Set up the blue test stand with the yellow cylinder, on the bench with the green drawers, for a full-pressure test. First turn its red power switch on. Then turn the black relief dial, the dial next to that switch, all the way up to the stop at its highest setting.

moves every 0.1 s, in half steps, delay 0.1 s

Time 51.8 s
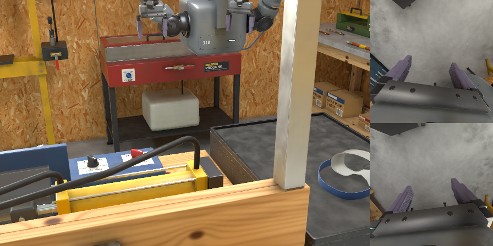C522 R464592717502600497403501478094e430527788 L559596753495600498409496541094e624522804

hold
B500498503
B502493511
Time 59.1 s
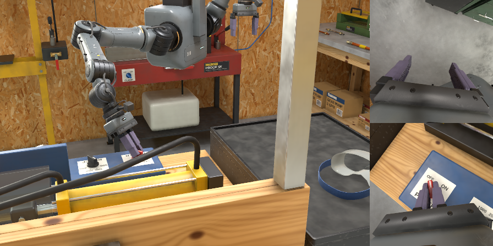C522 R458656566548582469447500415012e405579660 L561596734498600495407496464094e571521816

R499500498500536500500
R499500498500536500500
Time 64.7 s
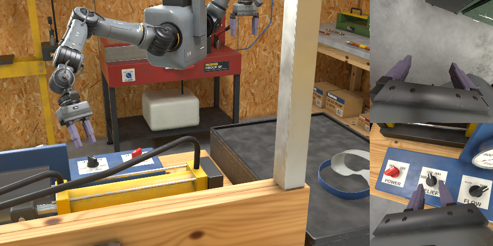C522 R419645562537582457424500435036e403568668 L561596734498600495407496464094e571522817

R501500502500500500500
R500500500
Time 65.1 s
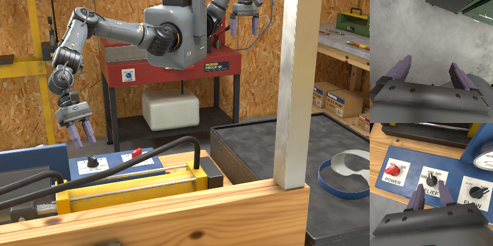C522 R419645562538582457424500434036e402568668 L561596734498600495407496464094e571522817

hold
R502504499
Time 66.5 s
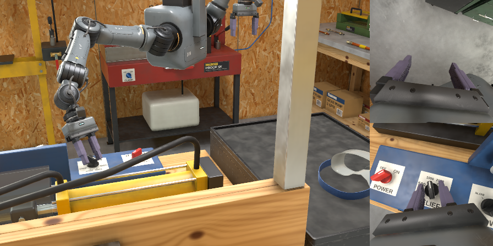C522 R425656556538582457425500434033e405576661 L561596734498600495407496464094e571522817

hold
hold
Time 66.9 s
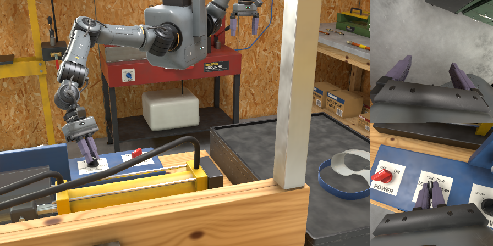C522 R425656556538582457425500434012e405576661 L561596734498600495407496464094e571522817

R497502497500524500500
R497502497500532500500
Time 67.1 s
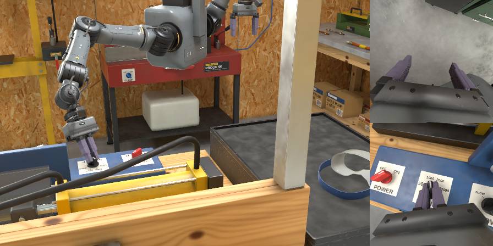C522 R425656556535582455421500439012e404576663 L561596734498600495407496464094e571522817

R497502497500536500500
R497502497500538500500
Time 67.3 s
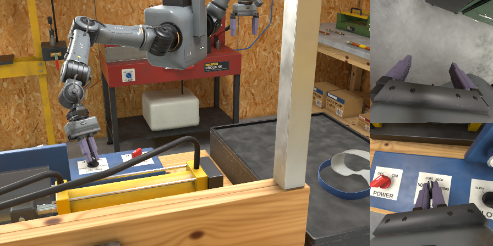C522 R424656556529582451414500449012e403576664 L561596734498600495407496464094e571522817

R497502497500538500500
R497502499500540500500
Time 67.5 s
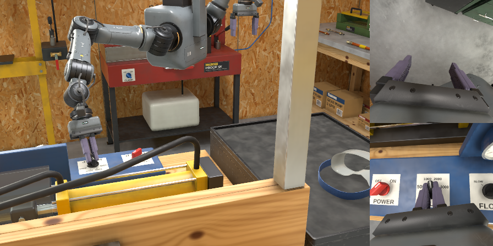C522 R424656556522582447407500462012e402576665 L561596734498600495407496464094e571522817

R497502499500540500500
R497502499500538500500
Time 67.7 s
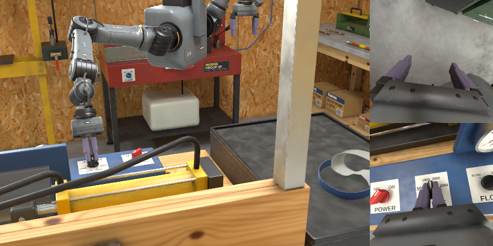C522 R424656556513582444403500477012e402576665 L561596734498600495407496464094e571522817

R497502499500538500500
R497502499500538500500e506510487
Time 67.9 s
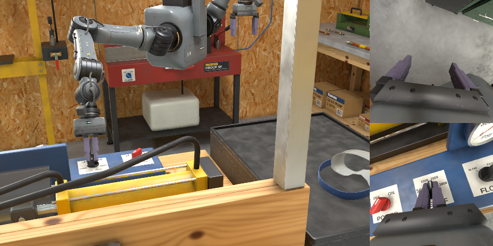C522 R424656556505582443400500491012e402576664 L561596734498600495407496464094e571522817

R497502499500538500500
R497502499500538500500
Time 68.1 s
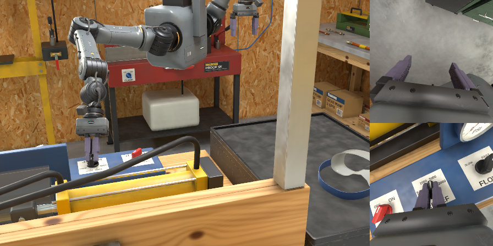C522 R423656556497582443400500506012e403577663 L561596734498600495407496464094e571521816

R497502499500538500500
R497502499500538500500
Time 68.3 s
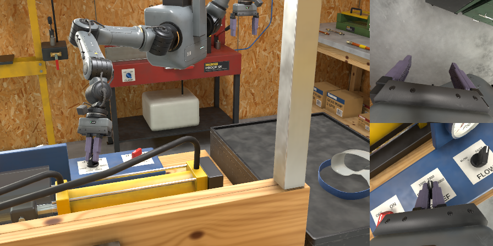C522 R423656556489582444402500520012e405578660 L561596734498600495407496464094e571521816

R497502499500538500500
R499502498500540500500
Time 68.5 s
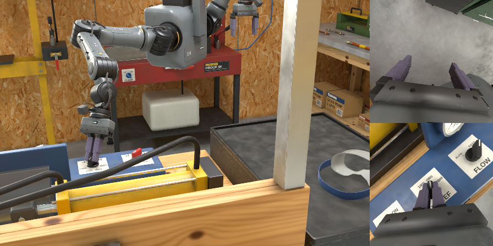C522 R423656556481582446406500534012e407578657 L561596734498600495407496464094e571521816

R499502498500540500500
R500502500500538500500
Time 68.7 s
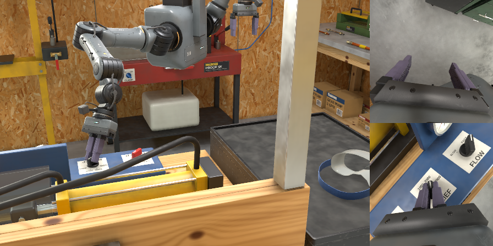C522 R423656556472582449412500548012e410580654 L561596734498600495407496464094e571521816

R500502500500538500500
R500502500500538500500
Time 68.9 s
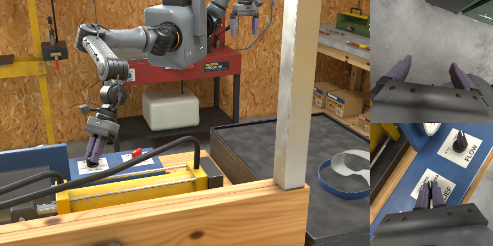C522 R422656556465582454420500560012e414582650 L561596734498600495407496464094e571521816

R500502500500538500500
R499502498500538500500
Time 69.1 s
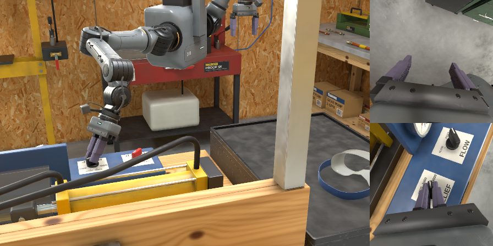C522 R422656556459582459430500571012e418584646 L561596734498600495407496464094e571521816

R499502498500536500500e548512464
R501500497500528500500e541502473
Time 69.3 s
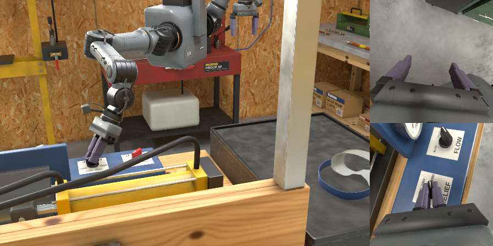C522 R422656556454582466441500581012e423585642 L561596734498600495407496464094e571522816

R501502497500520500500e531500481
R501502497500512500500
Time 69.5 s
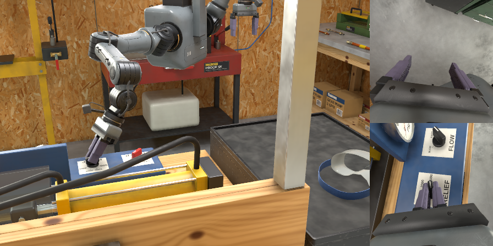C522 R422656557451582470448500586012e426585640 L561596734498600495407496464094e571522816

hold
hold
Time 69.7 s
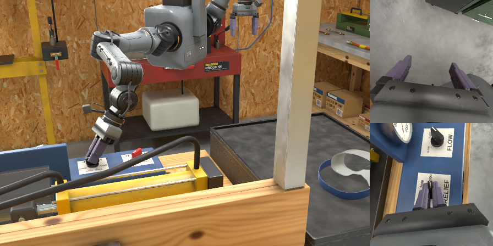C522 R422656557451582471449500586012e426584640 L561596734498600495407496464094e571522817

hold
hold
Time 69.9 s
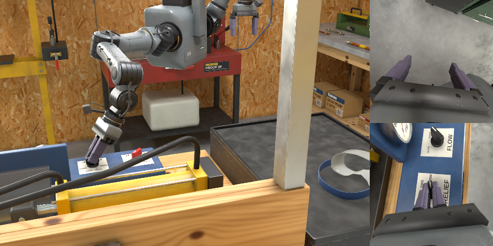C522 R422656557451582471449500586012e426584640 L561596734498600495407496464094e571522817

hold
hold
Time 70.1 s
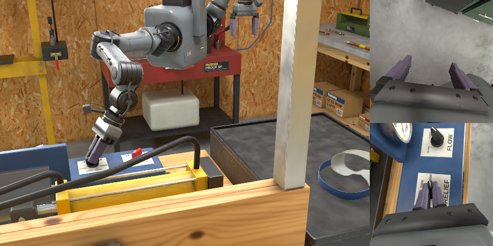C522 R422656557451582471449500586012e426584640 L561596734498600495407496464094e571522817

R501502497500508500524
hold
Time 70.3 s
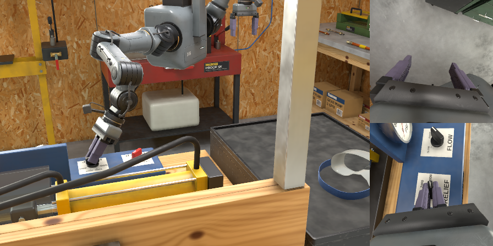C522 R422656557451582471449500586012e426584640 L561596734498600495407496464094e571522817

hold
hold
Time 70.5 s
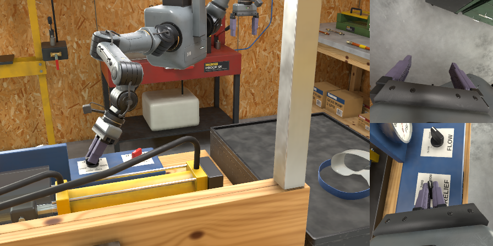C522 R422656557451582471449500586012e426584640 L561596734498600495407496464094e571522817

hold
hold
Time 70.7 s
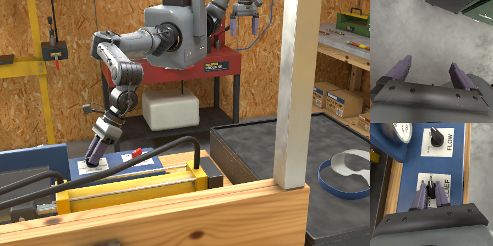C522 R422656556450582472450500587036e427585640 L561596734498600495407496464094e571522817

R501498502
R506482504500500500500e501476504
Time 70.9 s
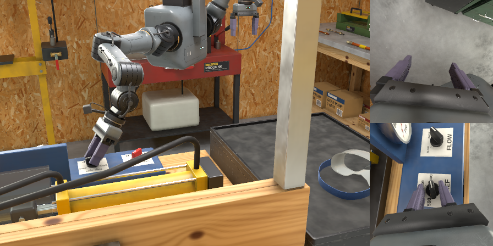C522 R422656556450582472451500587036e427586639 L561596734498600495407496464094e571522817

R514464508500494500540e499454509
R520452507500482500540e490438519
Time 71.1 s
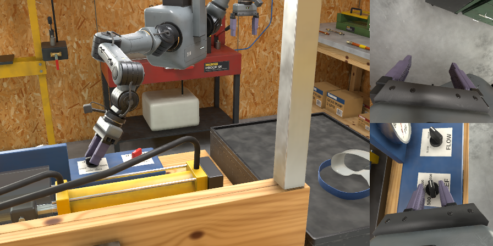C522 R423653557450582472451500587036e427581640 L561596734498600495407496464094e571522817

R524448508500472500540e484426530
R523446508500468500540e486420536
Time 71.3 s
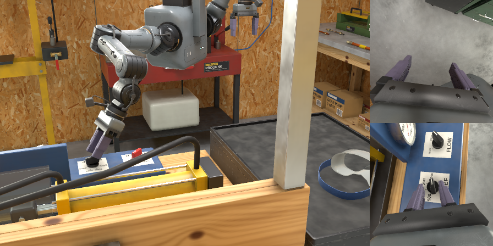C522 R426647558452582467443500582041e426573643 L561596734498600495407496464094e571521816

R525446509500468500540e489424539
R525446509501468497531e486438540
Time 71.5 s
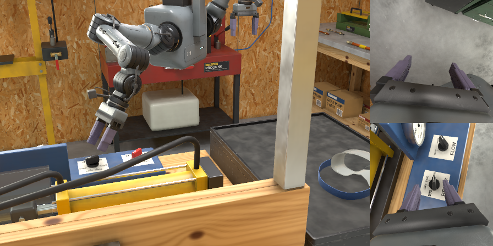C522 R428641559456581462434500575070e424564648 L561596734498600495407496464094e571522817

R525446509502468499500
R523452508500470500500
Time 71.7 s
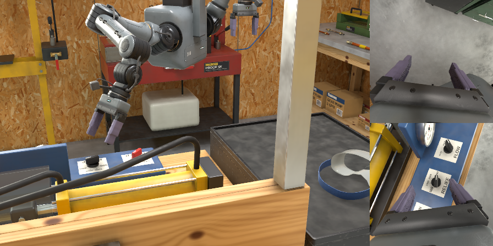C522 R431635560462582457425500566094e423559652 L561596734498600495407496464094e571522816

R520460507499476498500
R510478505500488500500
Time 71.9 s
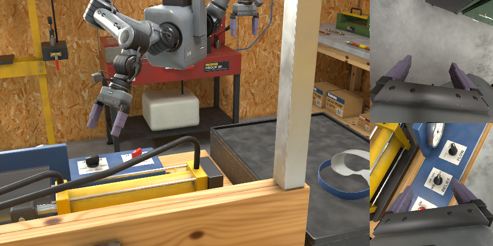C522 R434630561467582453418500557094e420556655 L561596734498600495407496464094e571522817

R503494501500496500500
hold
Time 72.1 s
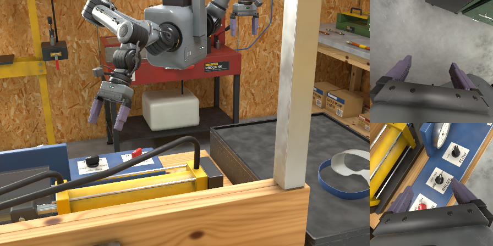C522 R435628561468582452416500555094e420556656 L561596734498600495407496464094e571522817

hold
hold
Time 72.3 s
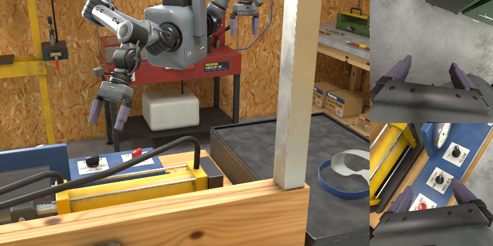C522 R435628561469582452416500554094e420556656 L561596734498600495407496464094e571522817

hold
hold
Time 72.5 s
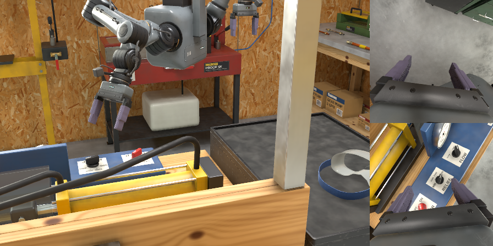C522 R435628561469582452416500554094e420556656 L561596734498600495407496464094e571522817

hold
hold
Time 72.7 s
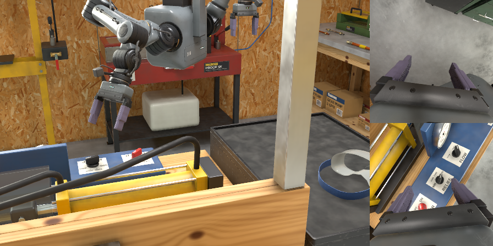C522 R435629561469582452416500554094e420556656 L561596734498600495407496464094e571522817

hold
hold
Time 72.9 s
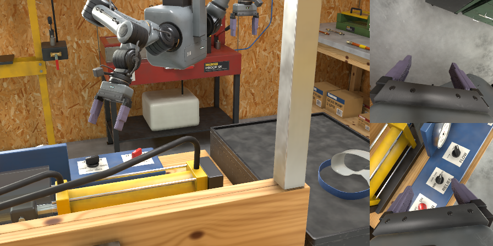C522 R435628561469582452416500554094e420556656 L561596734498600495407496464094e571522817

hold
hold
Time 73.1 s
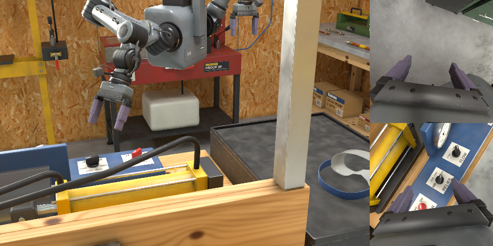C522 R435629561469582452416500554094e420556656 L561596734498600495407496464094e571522817

hold
hold
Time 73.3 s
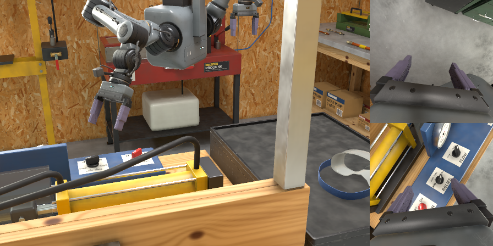C522 R435629561469582452416500554094e420556656 L561596734498600495407496464094e571522817

hold
hold
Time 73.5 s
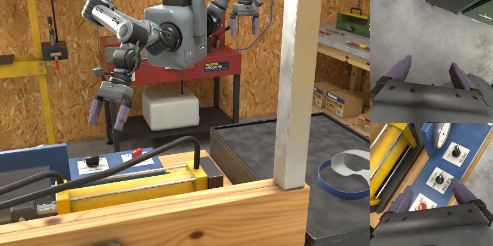C522 R435629561469582452416500554094e420556656 L561596734498600495407496464094e571522817

hold
hold
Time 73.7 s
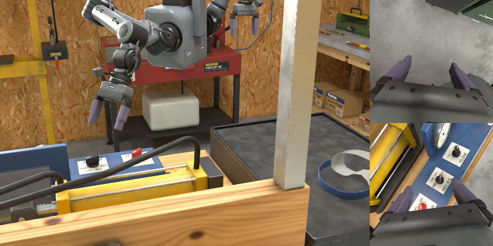C522 R435629561469582452416500554094e420556656 L561596734498600495407496464094e571522817

hold
hold
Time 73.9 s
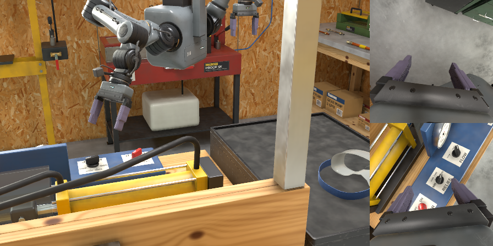C522 R435629561469582452416500554094e420556656 L561596734498600495407496464094e571522817

done
